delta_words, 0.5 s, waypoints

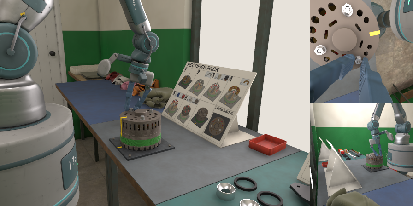R -97 266 882, -26 97 -1, -97 -26 -4, 17. Camera 399, 0 27 96, 100 0 0

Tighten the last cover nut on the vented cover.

R left 2 near 2 ccw 14
